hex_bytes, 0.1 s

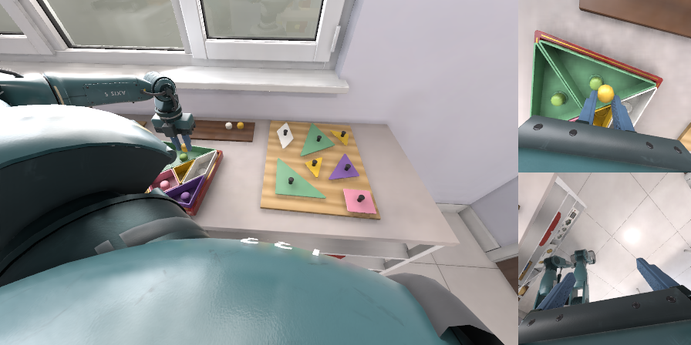R 461 214 -126, 0 100 0, 77 0 -64, 110. L -259 439 484, -1 100 0, 100 1 -9, 26. Base. Head 40 50. Camera 523, 0 77 64, 100 0 0

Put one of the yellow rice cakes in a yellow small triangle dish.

800800800800800800000740785800801809825C8A800800800800800
